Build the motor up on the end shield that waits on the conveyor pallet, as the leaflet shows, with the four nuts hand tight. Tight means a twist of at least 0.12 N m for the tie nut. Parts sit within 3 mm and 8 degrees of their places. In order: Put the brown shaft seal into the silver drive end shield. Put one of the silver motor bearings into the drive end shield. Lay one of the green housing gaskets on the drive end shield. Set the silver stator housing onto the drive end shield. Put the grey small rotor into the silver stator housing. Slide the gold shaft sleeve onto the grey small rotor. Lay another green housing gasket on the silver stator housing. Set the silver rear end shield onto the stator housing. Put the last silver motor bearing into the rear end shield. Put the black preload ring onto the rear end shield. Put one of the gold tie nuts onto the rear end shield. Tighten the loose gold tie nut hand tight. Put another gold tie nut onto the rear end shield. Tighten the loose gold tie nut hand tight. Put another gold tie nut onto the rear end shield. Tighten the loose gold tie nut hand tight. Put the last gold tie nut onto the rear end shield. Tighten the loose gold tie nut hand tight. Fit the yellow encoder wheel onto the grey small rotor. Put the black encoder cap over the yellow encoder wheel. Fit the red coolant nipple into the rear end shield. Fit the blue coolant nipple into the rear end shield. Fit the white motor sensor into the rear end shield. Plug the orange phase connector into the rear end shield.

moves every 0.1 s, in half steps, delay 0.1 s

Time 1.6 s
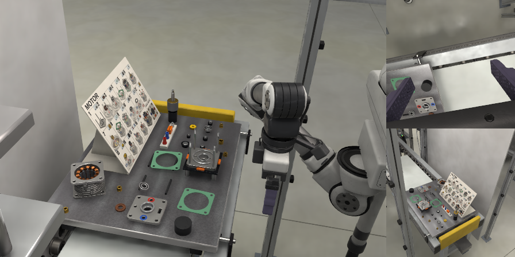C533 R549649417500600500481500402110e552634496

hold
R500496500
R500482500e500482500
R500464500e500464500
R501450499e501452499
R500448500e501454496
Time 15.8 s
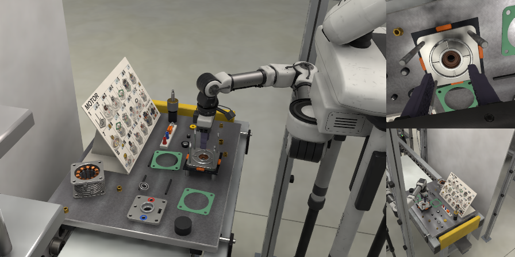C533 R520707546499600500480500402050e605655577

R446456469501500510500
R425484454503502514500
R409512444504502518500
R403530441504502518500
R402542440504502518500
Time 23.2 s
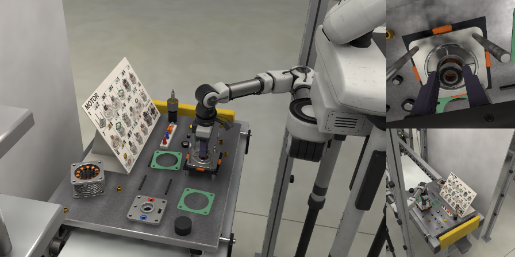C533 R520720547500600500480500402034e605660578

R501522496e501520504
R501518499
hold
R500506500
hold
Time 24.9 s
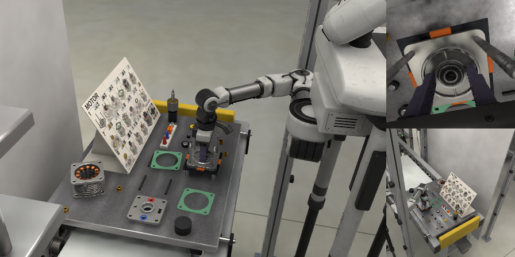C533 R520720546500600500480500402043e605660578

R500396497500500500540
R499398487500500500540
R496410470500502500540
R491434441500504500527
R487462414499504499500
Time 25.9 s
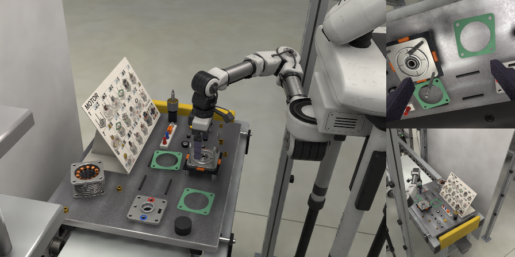C533 R515699516500600501475501403110e580643576

R490594439497504500500
R495602453
R498604465
R500590480
R503568491
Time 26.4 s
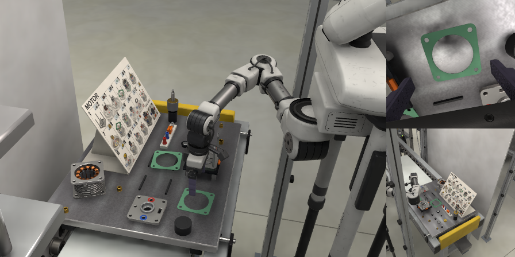C533 R513724503500600500473500404110e565653575

R503538500
hold
R500500500
hold
R500502500
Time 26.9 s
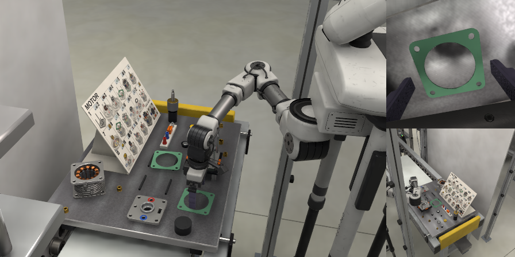C533 R514731503500600500473500404110e565656576

R499516499507500499500
R499530496511500497500
R497534497
R499528501504500499500
R500514506
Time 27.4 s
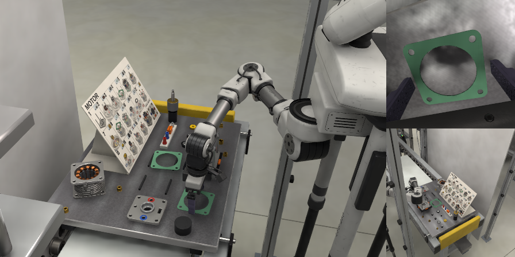C533 R513737502501600505473506404110e559657574

R501506507500500500500
R500506506494500503500
R499508504490502504500
hold
R500502503499500501500
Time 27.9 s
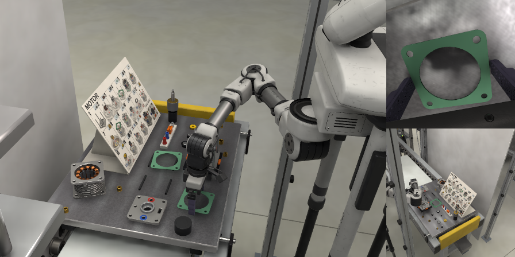C533 R513738503500600501473501404110e564659575

hold
hold
R500502500500500500460
R500502500500500500460
R500502500500500500460
R500500500500500500460
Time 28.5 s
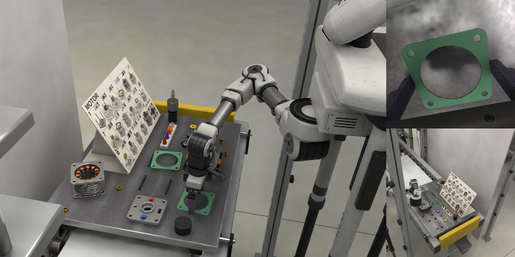C533 R513739503499600500473500404107e564659576

R500502500500500500490
R500500500500500500490
R500502500500500500490
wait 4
R500474500
R499442501
R500414506
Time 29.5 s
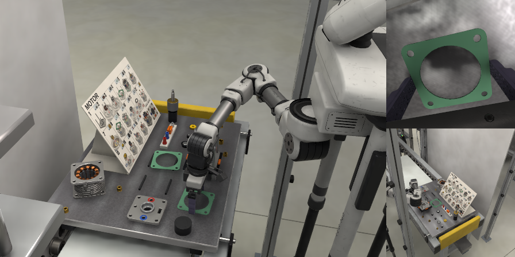C533 R513735503499600500473500404107e565656576

R500400511
R503396520
R507398530500498497500
R509404542
R510412555500498500500
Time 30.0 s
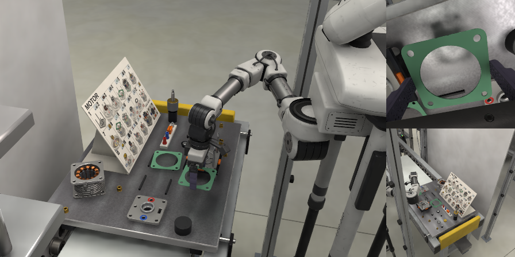C533 R514709508499600500474500403107e576643576

R510426569500496500500
R512440582
R512458593500496500500
R513478600500496500500
R515504599500496500500
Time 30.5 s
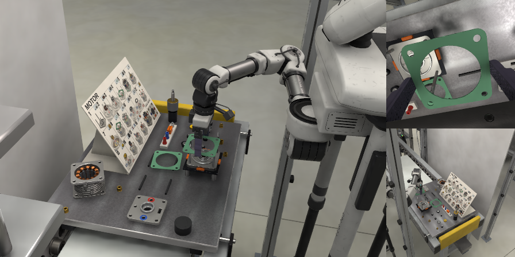C533 R517693528499600500477500403107e596643577

R512522590501496499500
R507536564
R503538537
R503526514
R501510504
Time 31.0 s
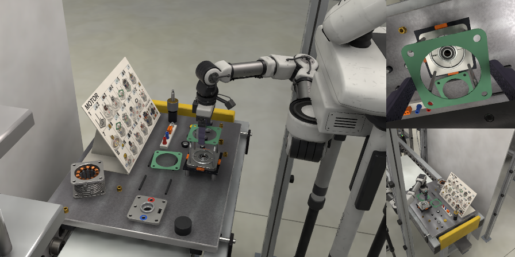C533 R519699545500600500479500402107e604650577

hold
hold
R500500500
R500502503
hold
hold
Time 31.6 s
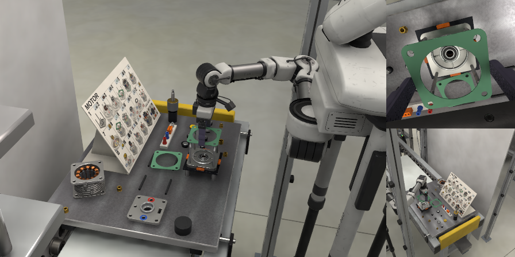C533 R520701546499600500479500402107e605650577

hold
R503500500
hold
hold
hold
R500508500500498500500
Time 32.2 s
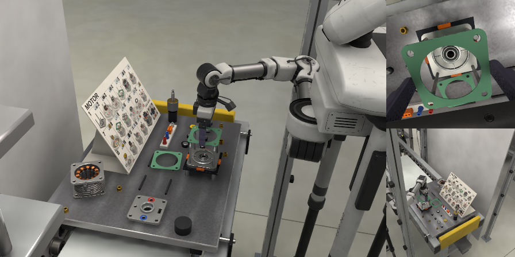C533 R520701546499600500479500402107e605650577

R500512500
R500514500
R499512501
R499508501
R500504500
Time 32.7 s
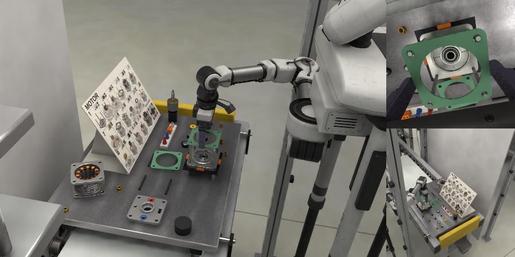C533 R520704546500600500480500402107e605652577

hold
hold
R499522499
R499546499
R499562499
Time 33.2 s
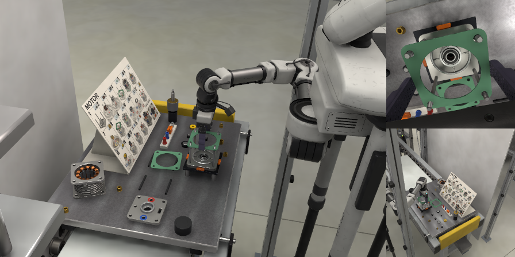C533 R520709546500600500480500402107e605654578

R500562500
R500560500500500503500
R500556500
R501544499
R501528499
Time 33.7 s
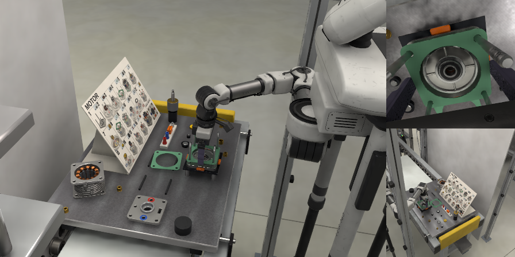C533 R520723546499600500480500402107e605661578

R500512500
hold
hold
R500500500501500499514
hold
hold
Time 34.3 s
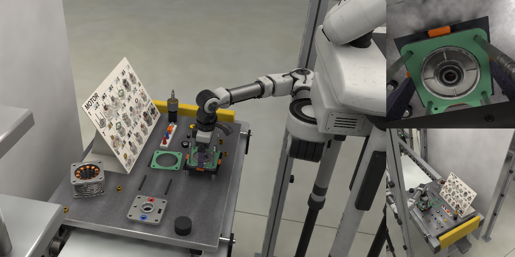C533 R520725546499600501480500402107e605662578

R500502500
hold
hold
hold
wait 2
R500468500
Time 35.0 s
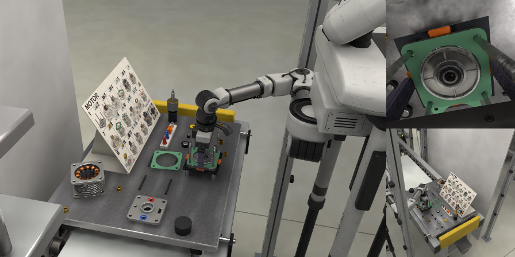C533 R520725546499600501480501402110e605662578

R500434500
R500404500
R499392499499502499500
R490398496499506499500
R476416487500514500500
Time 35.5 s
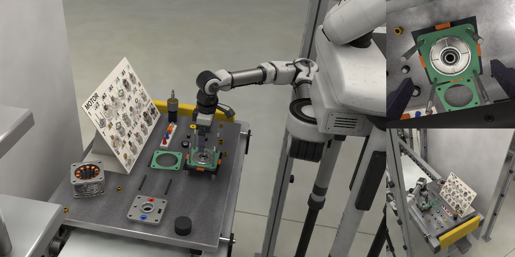C533 R519702546499600501478500402110e604650577

R446440475500528500500
R418458464499544499500
R401476458497552500500
R398488455499556501500
R398498453500556500500
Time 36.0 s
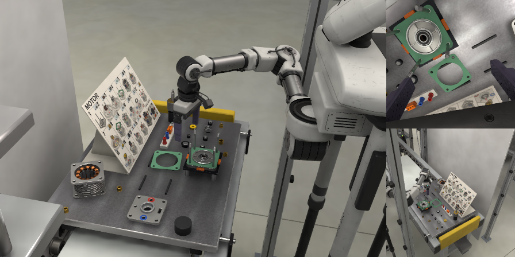C533 R499692537499600500443500418110e581640576

R398504450500556500500
R395510453501556501500
R395514455500558503500
R395518458499558501500
R396522457499556501500
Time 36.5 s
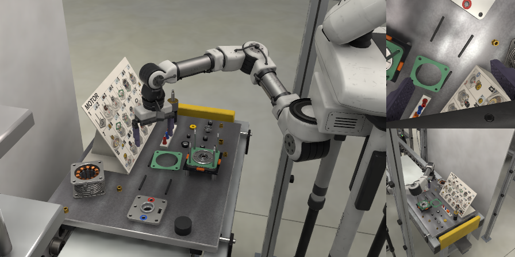C533 R472694525500600500410500456110e552636566

R396524454501554501500
R398526453501556501500
R399530454500556500500
R399536457499554501500
R399538460500554503500
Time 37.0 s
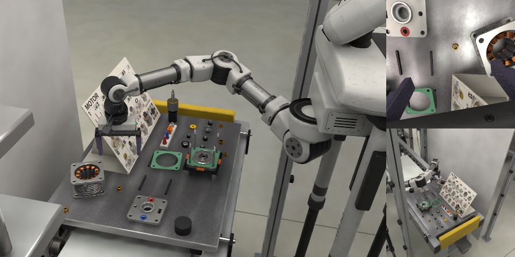C533 R445701513501600500400501505110e527640550

R402540460501554501500
R402540460501552501500
R408544462501550501500
R428546471500538503500
R450544482500526503500
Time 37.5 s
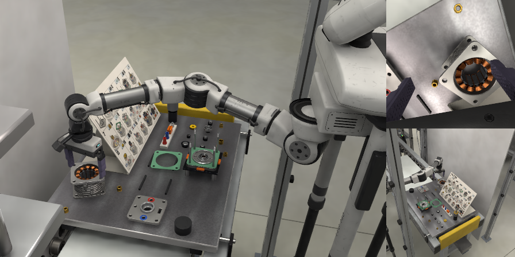C533 R423710503501600500411501545110e511647531

R475528495
R492512500501504501500
hold
hold
hold
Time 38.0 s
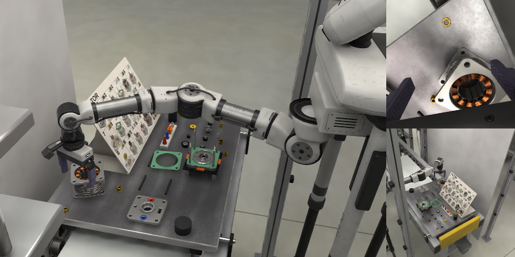C533 R419715501500600500415500552110e507652523

B508502500
B518505500
B524506500
B519505500
hold
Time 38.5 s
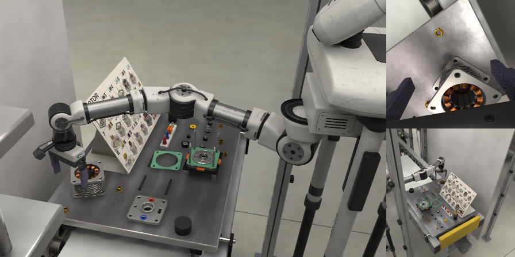C533 R410716500500600500415500552110e499652522

hold
hold
hold
hold
hold
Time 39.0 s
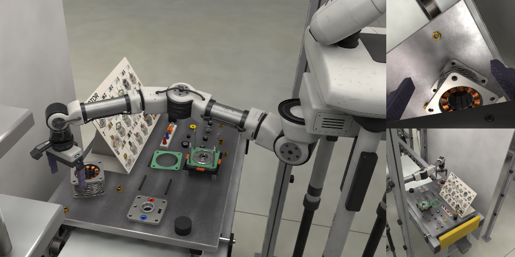C533 R410715500500600500415500552110e499652522

hold
hold
hold
R514504503500478500500
R528508505500456500500
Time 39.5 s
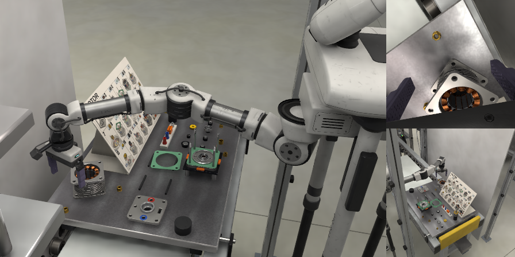C533 R411715500500600500412500547110e499652523

R534508508500446500500
R533508507500446500500
R531508505500446500500
R531510505500448497500
R530512507500448497500
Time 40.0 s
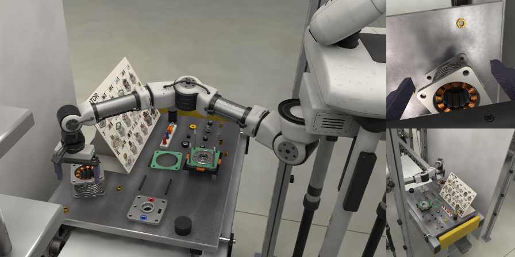C533 R419717502499600500400499505110e504651532

R527518507499450499500
R520532508500468500500
R511542511
R502536521
R495520534
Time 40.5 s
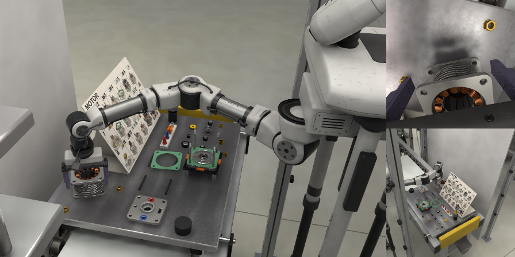C533 R424724504500600501403500477110e507654538

R489508542
R489504545
R489500545
R490500544
R495498528
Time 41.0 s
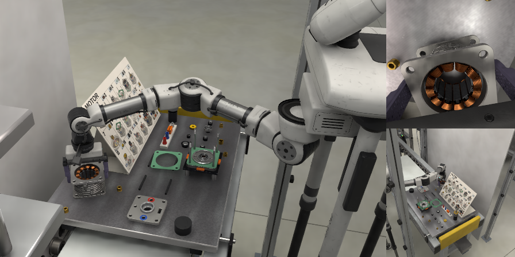C533 R421726517500600500403500477110e508657540

R497500511
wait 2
R500500500500500500460
R500500500500500500460
R499500499500500500460
hold
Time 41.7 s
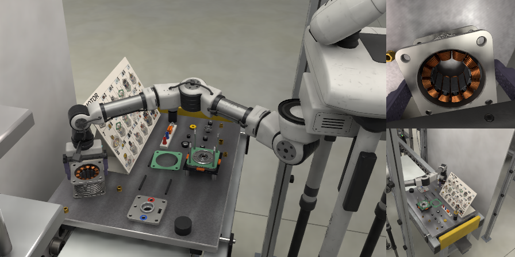C533 R421726518500600500403500477108e508657540

R499500499500500500460
R500500500500500500490
R500500500500500500490
R500500500500500500490
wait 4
R504474499500502500500
R513448499500508500500
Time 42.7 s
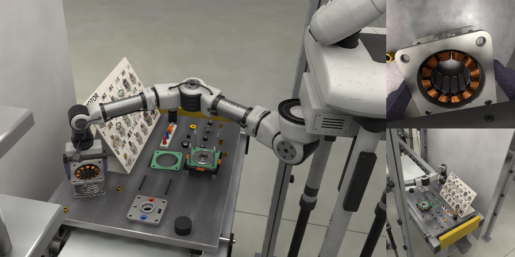C533 R421726518500600500403500477108e508657540

R537424494500520500500
R565408491499534501500
R586414490500544500500
R593426494500548500500
R596440497500550500500
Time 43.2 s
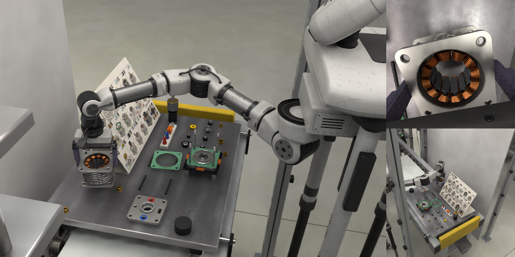C533 R435710516501600500400501504108e521643551

R598442501500552500500
R600444506500554500500e578460543
R600446512500554500500e582474545
R602450513500556500500e584490546
R605450516500556500500e588492542
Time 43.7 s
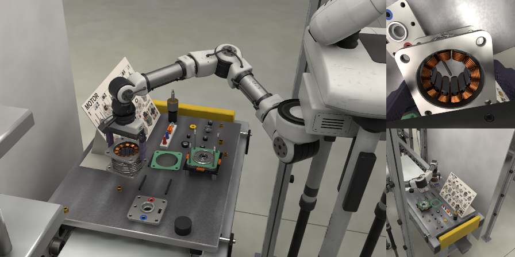C533 R461698518500600500413500550108e542634563

R603452523500556500500e592500540
R601452529500558500500e594504536
R596454536500558500500e599494528
R596456542500558500500e610476516
R595460546500558500500e616472508
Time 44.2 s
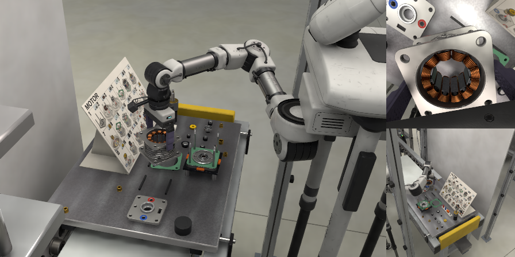C533 R487688525500600500450500586108e567633572

R594464547500558500500
R591468553500556500500e612512506
R588474562500556500500e610522502
R580484565500554500500
R571494559500548500500
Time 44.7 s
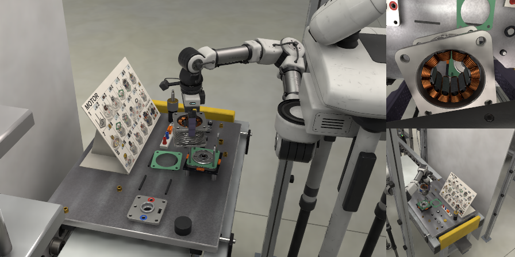C533 R511683539501600500499500600108e596634572

R550508541499532501500
R530520524499518501500
R511514511500508500500
hold
hold
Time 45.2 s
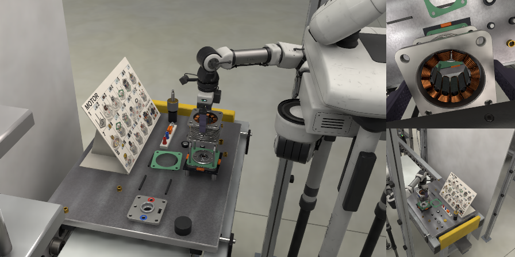C533 R520687547501600500521500598108e607636570

hold
hold
hold
R501500499
R504510499
R506512497
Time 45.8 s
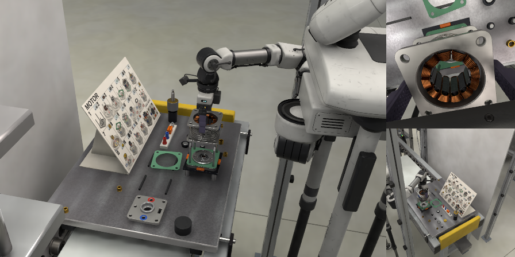C533 R520689546501600500520500598108e607637570

R504508499
hold
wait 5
R503490500
hold
hold
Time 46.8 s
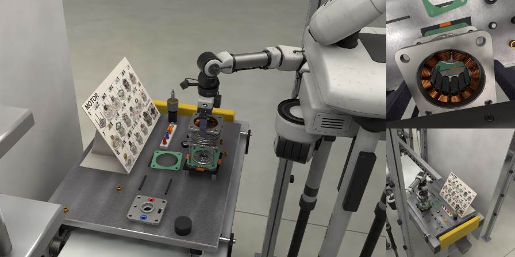C533 R521691546500600500520500598108e608638570

R501514499
R501536499
R500550497
R499546499
R500536500
